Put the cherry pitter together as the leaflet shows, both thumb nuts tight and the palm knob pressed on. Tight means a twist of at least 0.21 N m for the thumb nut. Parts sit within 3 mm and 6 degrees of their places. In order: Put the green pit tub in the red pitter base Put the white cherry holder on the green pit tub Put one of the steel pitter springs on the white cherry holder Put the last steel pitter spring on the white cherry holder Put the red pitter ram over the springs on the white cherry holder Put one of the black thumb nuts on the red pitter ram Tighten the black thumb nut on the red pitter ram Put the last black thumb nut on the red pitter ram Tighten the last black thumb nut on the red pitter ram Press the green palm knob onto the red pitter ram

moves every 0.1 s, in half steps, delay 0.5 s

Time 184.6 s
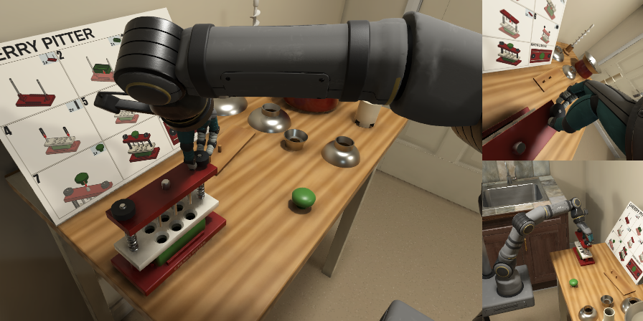C539 R488575350501600500518500598034t513516605i521562605m506564605e565524304

R498496506502404504500
R499496504500406503500
R499496502500406503500
R499498502500402503500
R502500501499398502500e506516584
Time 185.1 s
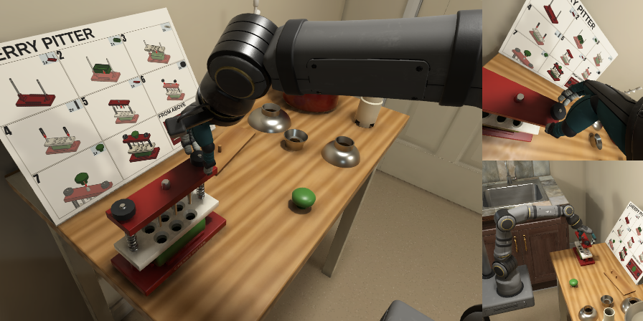C539 R489575350502600499445502584047t513509604i520568605m506568605e573520292

R502502501499390502500
R503502502499384502500
R502500501499376502500
R500502503499372502500
R500502503499372502500
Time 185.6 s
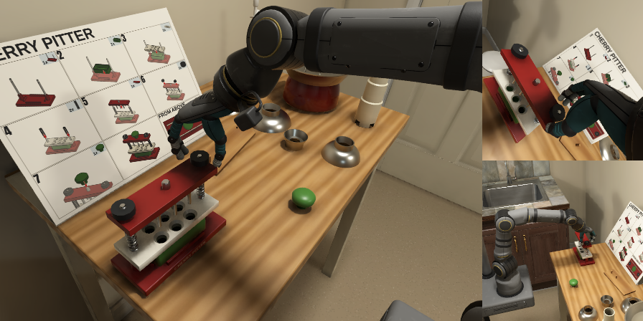C539 R489575350501600501403501523046t513510604i520568605m506568605e574521299

R500504503498378499500
R502504501498400499500t500505500i500495500m500495500
R502504501500438497500t500511500i500489500m500489500
Rt500512500i500488500m500488500
R500500500501494498500t500504500i500497500m500497500
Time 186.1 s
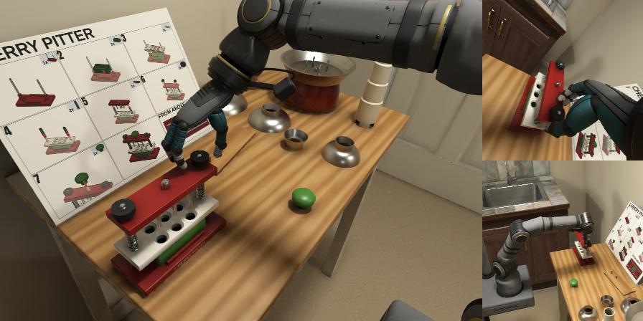C539 R490575350500600501414500448046t513510604i520568605m506568605e572529320

Rt501512497i499495499m499495498
Rt502522493i498491497m499490496
Rt502521494m499490497
Rt502522493i499490498m500490497
Rt503525491i499489497m500490496
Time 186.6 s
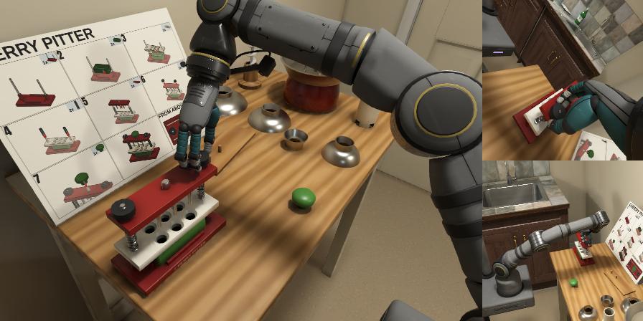C539 R490576351500600500462500408027t513519605i520558605m506559605e558544332

Rt503528488i499487496m500488495
Rt504530487i498486496m500487495
Rt503528488i498487496m500488495
R501498498500504500500t503525491i498489497m499490496
R501498498500534500500t503522492i499490497m499491497
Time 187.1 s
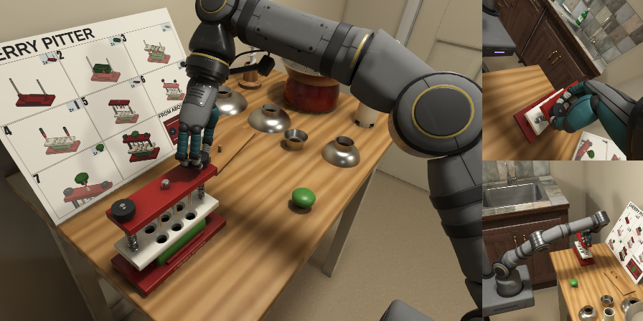C539 R490576352500600500461500408021t513523604i520556605m505556604e558544332

R501498498500570500500t502520493i499491497m499492497
R501498498500602500500t502518494i499492498m500493498
R500498497500620500500t502517495i499493498m500494498
R498498499500626500500
R500498500502624501500t503517495
R500498500502616501500
R499498502502608501500
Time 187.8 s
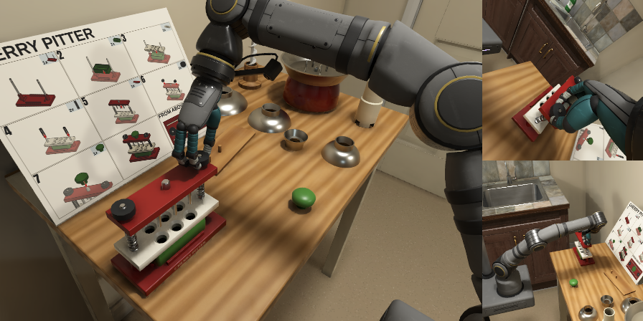C539 R490576351500600500441500419022t512522604i520556605m505556604e563540330

R499498502500598503500t504518494
R499496502500592503500t504519494i499492498m500493497
R499496502502584501500t504523492i498488497m500489496
R499496502500580500500t503524492
R499496502500576500500i498487496
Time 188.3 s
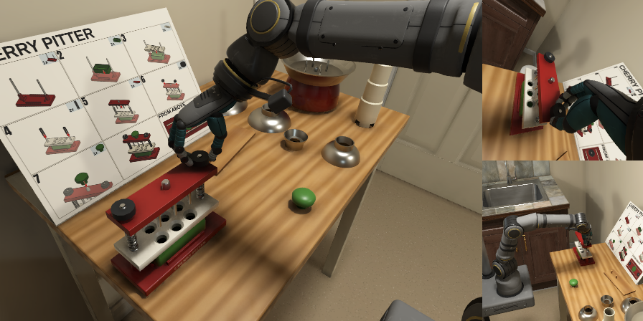C539 R490576350501600500400501499022t512522604i520556605m505556605e574522304

R499498502500576500500
R500498500501578498500t503521493i498489497m500491497
R500498500501582498500t503520494i498490497
R500498500503588500500t503518494m500492497
R499500502502596501500t503517495i499490497m500492497
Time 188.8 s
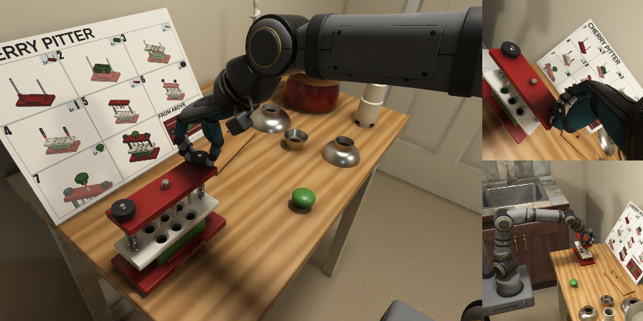C539 R489576350500600500418501557021t513522604i520556605m505556604e574520292

R499500502502604501500t502516495
R499500502502614501500i499491498m500493498e442532586
R499500502501622498500
R500500503501626498500t502516496
R500500503501624498500t503515496
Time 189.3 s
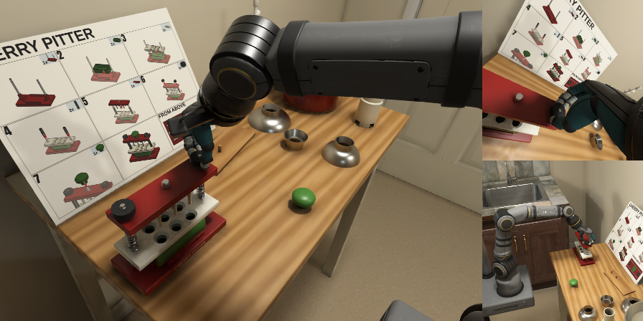C539 R489576350501600499464501593021t513523604i520557605m505556605e572521295

R502502501501614498500t503512497i499494498m500495498
R503502500501582496500t501505499i500498500m500498500
R501500498500542497500t500501500i500501500m500501500
R502500501500486497500t500499500i500502500m500502500
R502498501498436499500t500499500i500502500m500502500
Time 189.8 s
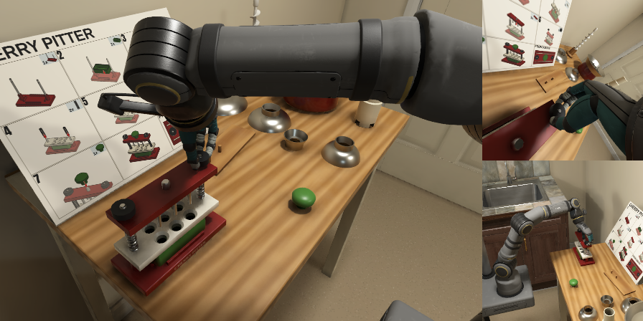C539 R488576350499600499539501592022t512522604i520556605m505556605e561527308

R502498501500396500500t500498500i500503500m500503500
R502498501500376500500t500495500i500505500m500505500
R501498498500372500500t501489500i500510500m500511500
R500498500500372500500t501491500m500509500
R500498500500378500500
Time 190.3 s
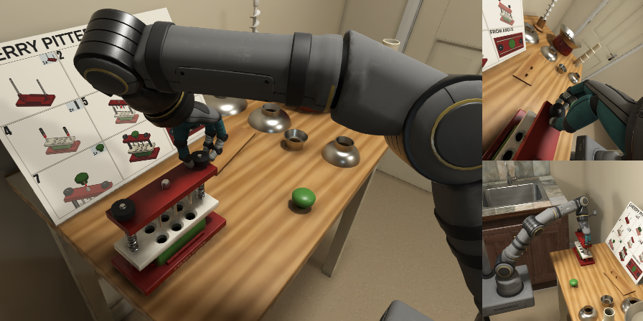C539 R488576351500600500565500576026t512520605i520558605m505558605e551533312

R499498502499384502500t500498500m501502500
R498496503499392502500
R496494505500400503500
R498494506500404503500
R499494504500408503500
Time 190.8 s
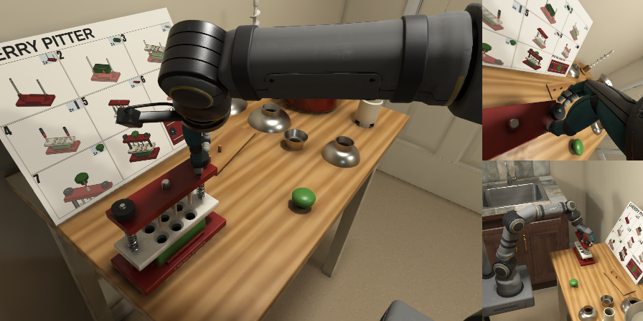C539 R489576350501600500490501599044t513511605i520567605m505568605e567523302

R498496503500406503500
R499498502498404503500
R499500502499400502500
R502500501499394502500
R502500501499386502500
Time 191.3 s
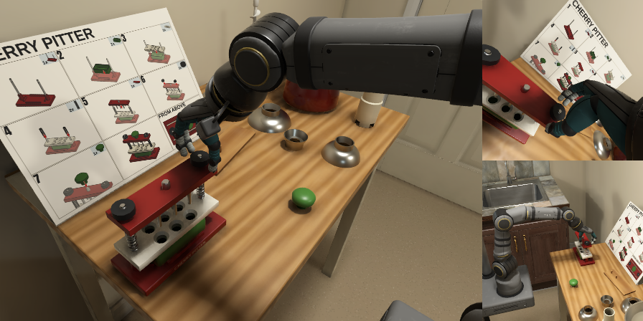C539 R489575350502600500424501565047t513510605i520569605m506569605e574520291

R502500501499380502500
R502502501499374502500
R502502501499370502500
R500502503498374499500
R500504503498384499500t500503500i500498500m500498500
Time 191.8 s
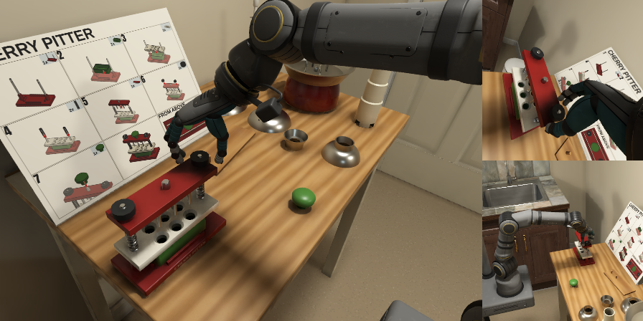C539 R490575350501600501400501492047t513510605i520569605m506569605e573523305

R500504503498420499500t500508500i500492500m500492500
Rt500512500i500488500m500488500
R503502500501486498500t500512500i500488500m500488500
R501500498t501508498i499496499m500496499
Rt500500499i500498500m500499500
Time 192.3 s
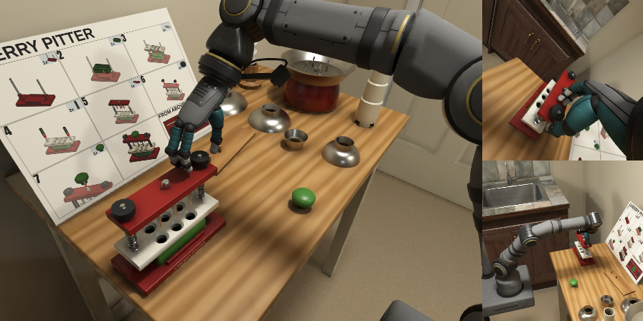C539 R490575351499600500438500421046t513510605i520569605m506569605e567534325

Rt501507498i499496499m500496498
Rt501519495i499489498m499490497
Rt503531489i498484495m499484494
Rt504534485i498483494m499483493
Rt503531487i498485495m499485494
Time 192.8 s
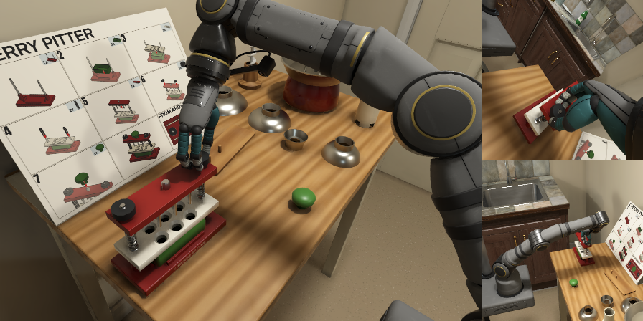C539 R490576351500600500461500408025t513520604i520557605m506558605e558543331

Rt502527490i498487496m499487495
Rt502522493i498490497m499489496
R499500502500518500500t501515495i498493498m500492497
R499500502500552500500t501511497i498495498m501494498
R499500502500588500500t500508498i498497499m501495499
R499498502500612500500t500508498m500496499
R499498502499624502500i499496499
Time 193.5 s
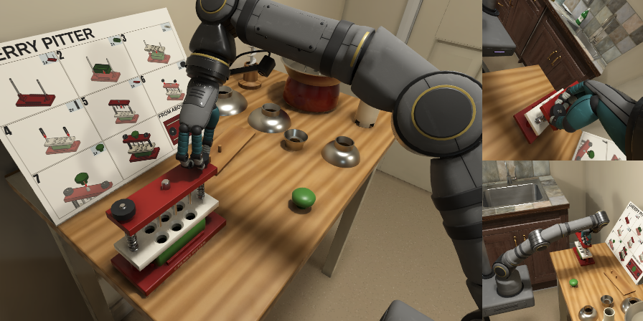C539 R490576351500600500461500408020t513522604i521554605m505556605e558542331

R500500503499624502500t500512497i499495499m499494498
R500500503500620500500t500515496i499493498
R500500503500612500500t501516496m500492497
R500498503502602501500t501516496i499492498
R499498504502594501500
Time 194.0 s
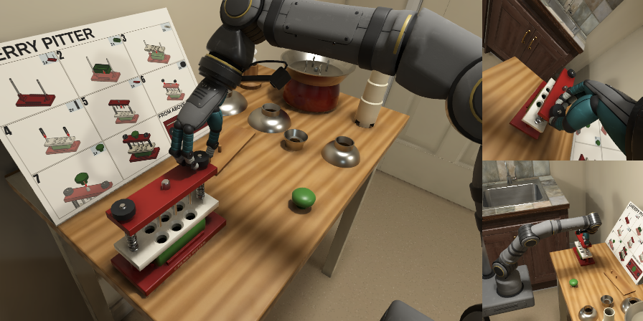C539 R490576351500600500417500444023t513521604i520555605m505556605e570530320

R499498504502586501500
R499498504500580500500
R500498503500576500500t501514496i499494498m499493497
R500498503500574500500t501513497m499493498
R502500501500576500500t501512497
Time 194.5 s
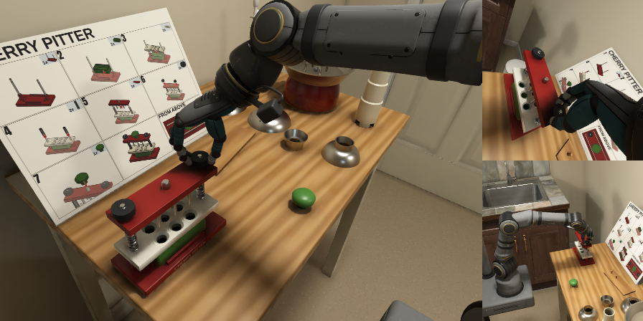C539 R489576350500600500401500514022t512522604i520555605m506556605e574522301

R502500501500580500500
R503500502500586500500t500513497
R503500502500592500500
R503500502500600500500
R502500501501610498500e450522575
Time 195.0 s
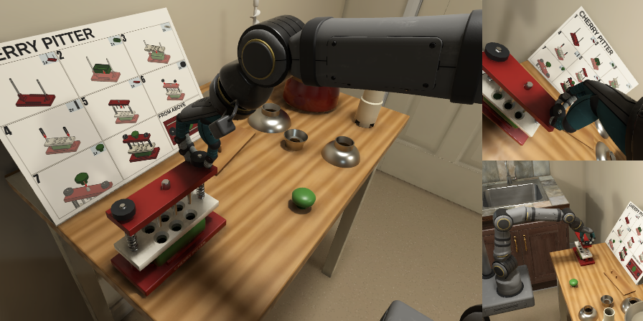C539 R489576350500600500428500569022t513522604i520555605m505557605e574520291

R502500501501620498500
R502500501501626498500
R502502501501626498500
R503502500501620498500t500511497
R503502500501600498500t500506499i499497500m500496499
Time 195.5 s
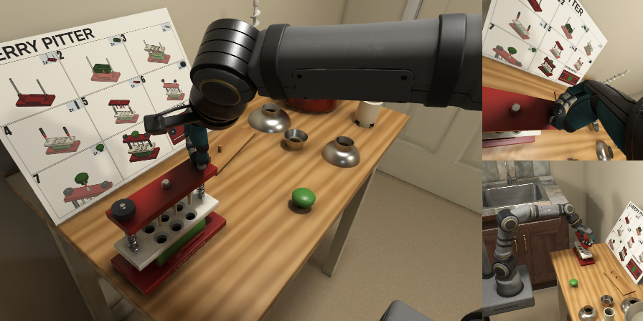C539 R488576350500600499486501599022t513522604i521555605m505557606e569522299

R504500498501564498500t500501500i500500501m500499500
R503500500501514498500t500499500i500501500m500501500
R503500500500456500500t500499500i500502500m500502500e538476493
R503498500500412500500t500498500i500502500m500502500
R503498500499384502500t500498500i500503500m500503500
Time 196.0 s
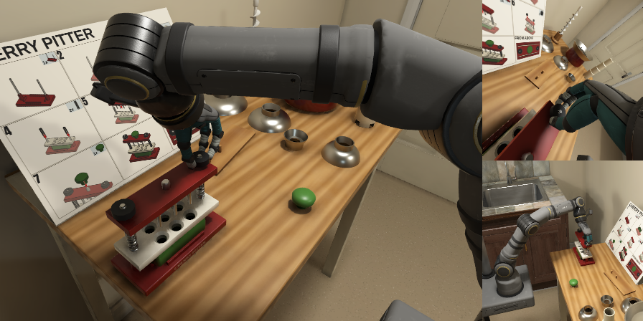C539 R488576351500600499561501579022t512521605i520555605m505557606e554530310

R502498501500372500500t500493500i500508500m500508500
R502498501500370500500t500489499i500511499m500510499
R500498500500374500500t500492499m500508499
R500498500500380500500t500496500
R500498500500386500500
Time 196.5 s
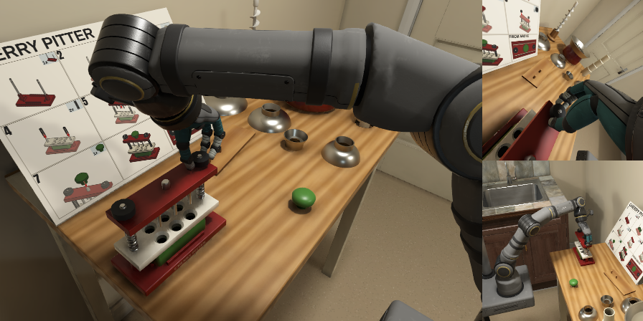C539 R488576351500600500545500590028t513518605i521558606m505559606e557529309

R499496504500394503500i499500500
R499496504500400503500
R498494506502406504500
R498496503502406504500
R498498503500406503500
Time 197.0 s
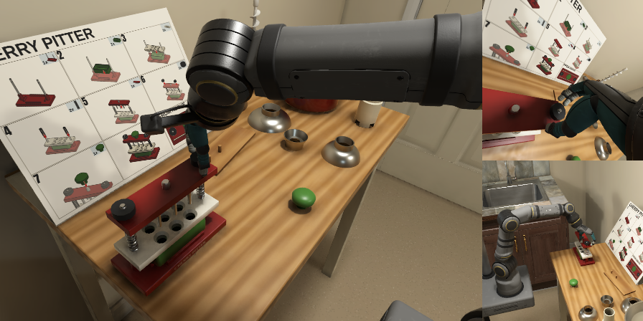C539 R489576350501600499466501594047t513510604i521568605m505569605e571521297

R499500502499402502500
R500502503499398502500e504514582
R502500501499390502500
R503500502499384502500
R502500501499376502500
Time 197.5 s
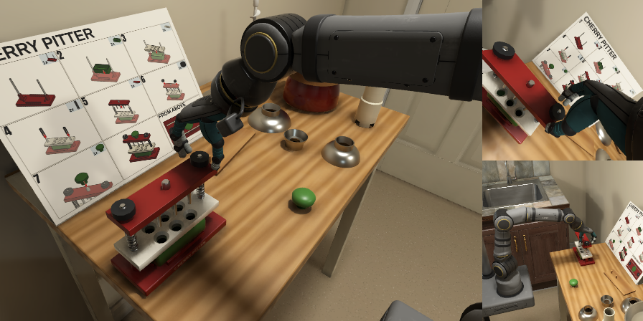C539 R489575350501600501410501543046t513510605i520568605m505569605e574520293

R500500503499372502500
R500502503499372502500
R502502504500378500500
R502504504498400499500t500505499i500495500m500495500
R500504500500438497500t500511499i500489500m500490500
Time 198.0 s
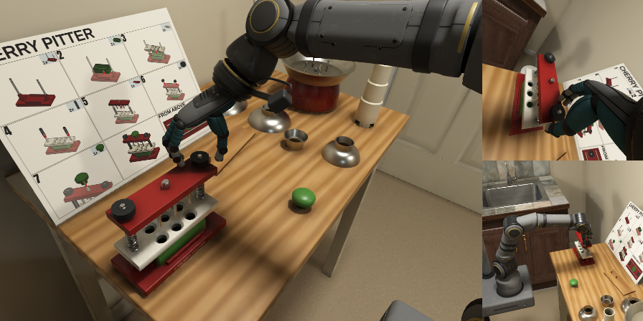C539 R490575351500600501406500466046t513510605i520568605m505569605e573526314

R500504500t500512500i500488500m500488500
R501502498501494498500t500511500i500489500m500489500
Rt500505499i500498500m500497499
Rt501517495i499493498m500493497
Rt503529488i498487495m500488494
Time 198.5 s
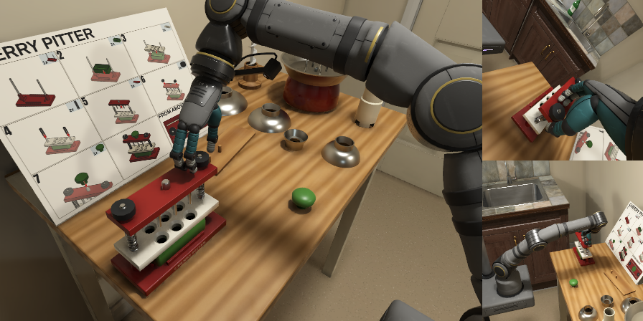C539 R490576352499600500459499409039t513514604i520564605m505565605e559543331

Rt504532486i498484494m500486494
R500498500t505532486i498483494m499484494
hold
Ri498483494
Rm500486494
R500498500500504500500t505530487i498484495
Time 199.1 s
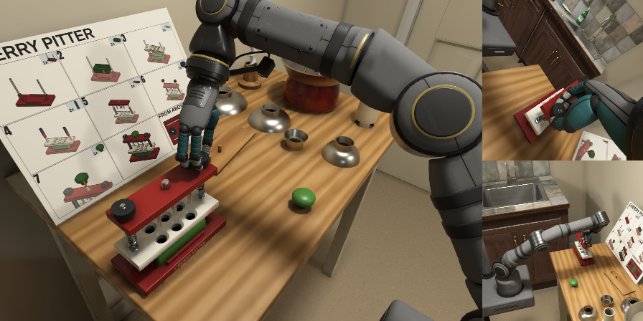C539 R490576352500600500461500408021t512523604i520556605m505557604e558543331

R500498500500534500500t504529488m501487495
R501496498499570502500t504528488i498485495m500488495
R501496498500604500500t504527489
R501496498500620500500t504526490i498486495m500489495
R501498498500626500500t504525491i498487496m500489496
R501498498500624500500t504524491m500490496
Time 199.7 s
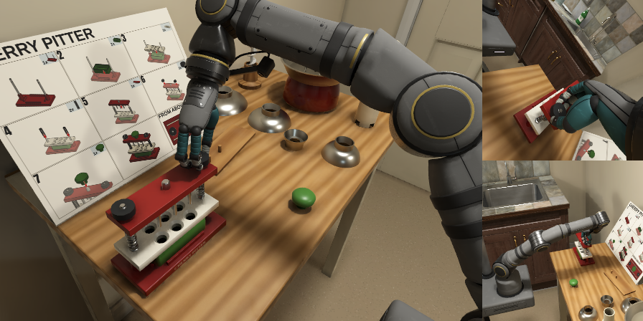C539 R490576352500600500461500408021t512523604i520556605m504555604e558543331

R500496500500616503500
R500496500502608501500
R499496502502598501500t504523492i498488496
R497496500500590500500
R499496502500584500500t504524491i498487496
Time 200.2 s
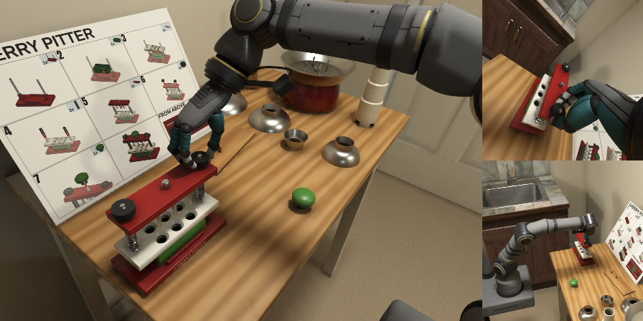C539 R490576351500600500412500452021t512522604i520556605m505556605e572529319

R499496502500578500500
R499496502502576501500
R499496502502576501500
R500496500500578500500
R500498500500582500500
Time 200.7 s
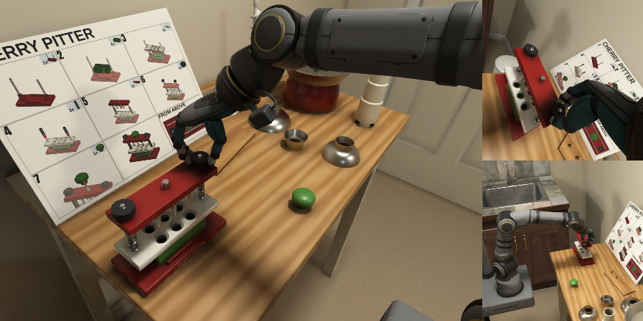C539 R489576350500600500405500532021t512522604i520556605m505555605e574520295

R500498500500588500500
R500498500502596501500
R500498500502606501500
R500498500502614501500e443530585
R500498503500622500500
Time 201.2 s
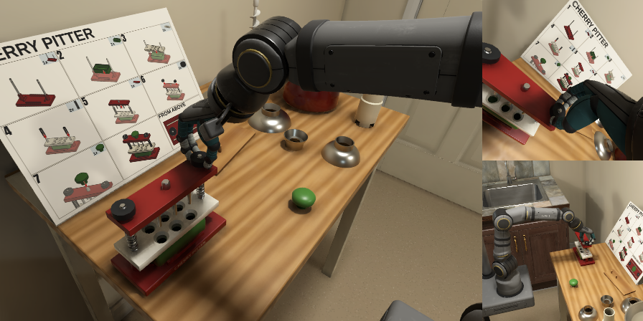C539 R489576350501600500432500574021t513522604i520556605m505555605e574520291

R500498503500626500500
R502498501500624497500
R502498501500616497500t503520493i499489496m500492497
R502500501500584497500t501508498i500496499m500497499
R502498501500544497500t500499500i500501500m500501500
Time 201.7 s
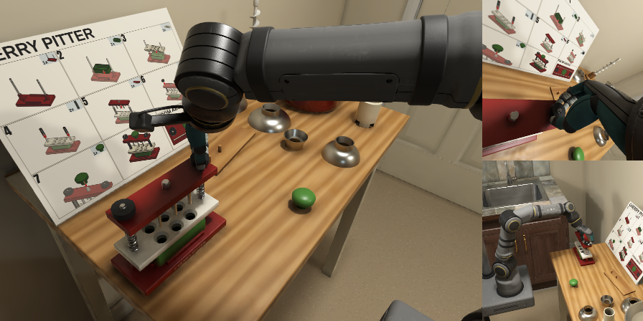C539 R489576350500600500504500600021t512523604i520556605m504555605e565524305

R503498500498484499500t501499500m500501500
R503498500498434499500t501499500i499502500m500502500
R503498500500396500500t501499500i500503500m500502500e589440466
R501498498500378500500t501495500i500505500m500505500
R500498500500372500500t501488500i500511500m500512500
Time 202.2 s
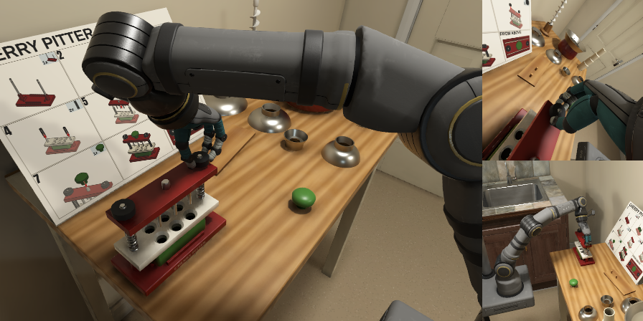C539 R488576351500600500573500568022t511522604i520556605m504556605e548535313

R500498500500372500500i500508500m501510500
R502498501500378500500t500494500
R500498503500384500500m501502500
R499498504500392503500
R496496505500400503500
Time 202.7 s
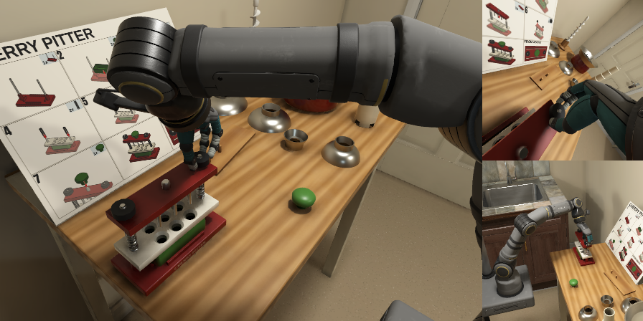C539 R488576350500600500536500593028t512519604i520560605m504559605e559527309

R496494505500406503500
R498494503500408503500
R498496503500406503500
R499498502499404502500
R502500501499400502500
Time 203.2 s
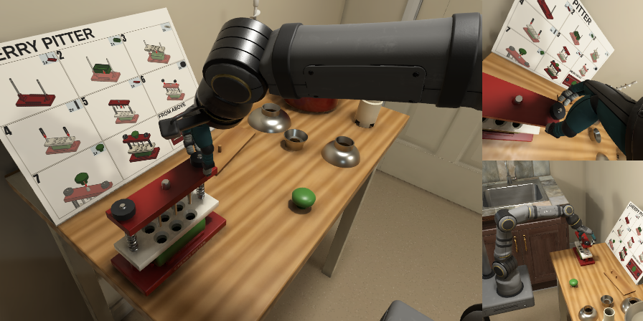C539 R489576350501600500445501583046t513510604i520568605m505569605e573520291

R502502501499394502500e507520596
R502502501499386502500
R502500501499378502500
R502500501499374502500
R500500503499370502500
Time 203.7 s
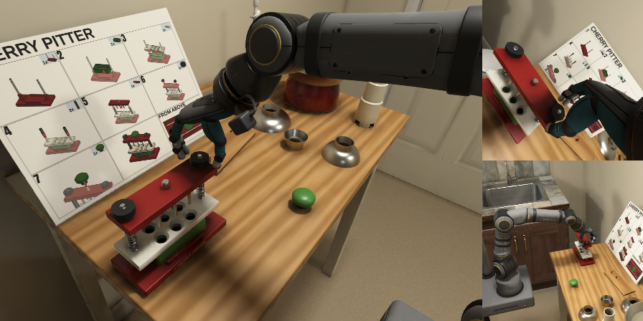C539 R489575350501600501405501530046t513510604i520568605m505569605e574521297

R500502503500374500500
R500504503498384499500t500503500i500498500m500498500
R502504501500420497500t500509500i500492500m500492500
Rt500513500i500488500m500488500
Rt500512500i500488500m500488500
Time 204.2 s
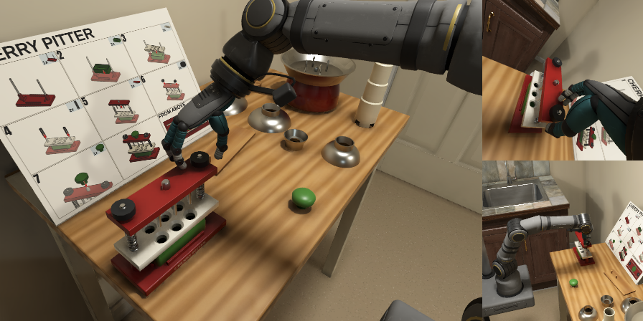C539 R490575351499600501414500449046t513510604i520568605m505569605e571531322

R500500500t500501500i500499500m500499500
Rt501511497i499495498m500495498
Rt502524491i499489496m499489495
Rt504533485i498483494m499484493
Rt503531487
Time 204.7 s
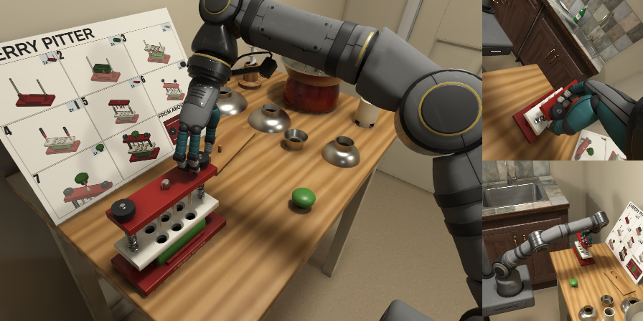C539 R490576351499600500461500408029t513518604i520560605m505560605e559543332

Rt503531487i498484495m500484494
hold
Rt503531486
Rt503531486
R500500500500516500500t502528488i497487496m498486494
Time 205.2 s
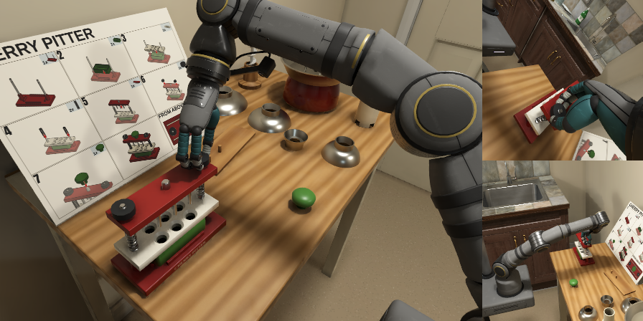C539 R490576352500600500461500408020t513523603i520556604m505557604e559543332

R498498499500552500500t502527489i497488496m498487495
R498498499500588500500t502525490i498489496m499488495
R497498500500614500500
R497498500499622502500t501524491
R499500502499624502500i498490497m499489496
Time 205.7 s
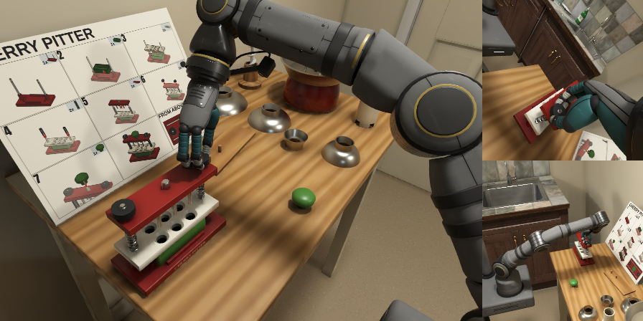C539 R490576351500600500461500408020t513523604i521555605m506557605e559543332

R499498502502618501500
R499498502502612501500
R498498503502602501500
R499498504500594500500
R499496504500586500500
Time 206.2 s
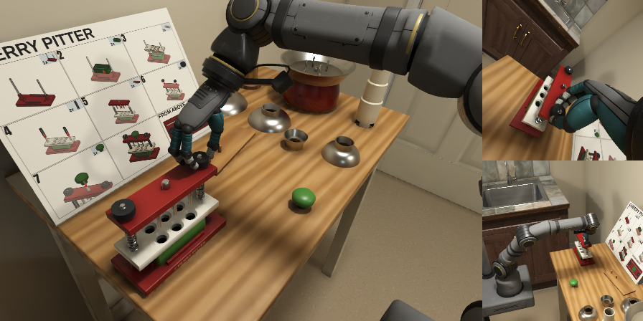C539 R490576351500600500412500452021t513522604i521554604m506556605e573527317

R498496506500580500500
R499496504502578501500t505523491
R501498506502576501500
R501498506500568500500
R501498506500554500500t507523492m500488495
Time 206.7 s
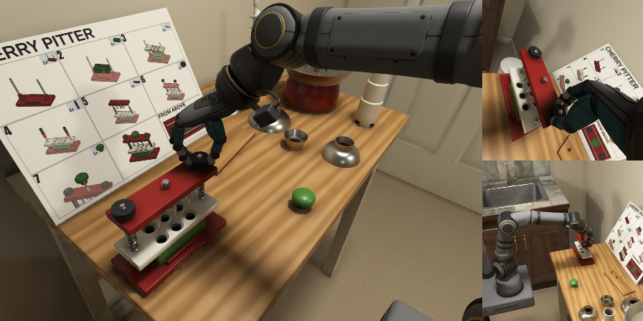C539 R489576350500600500404500526021t511523604i520555605m505557605e574520296

R500500503500492500500t508524492m500487495
hold
Rt509524491
hold
hold
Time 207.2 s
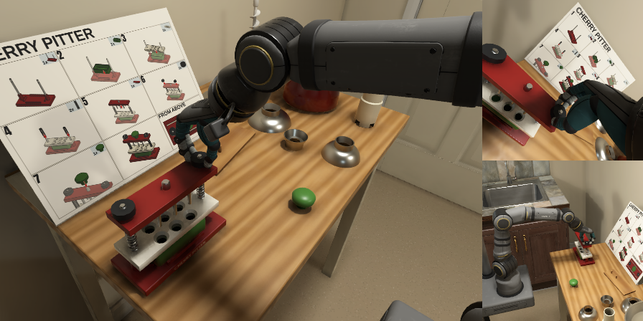C539 R489576350500600500427500569021t509523604i520554605m505558605e574520291

Rt507528489i498489496m499486494
Rt508532486i497486495m498484493
R500500503500504500500t508533485m498483492
R500500503500508500500
R500500503500520500500
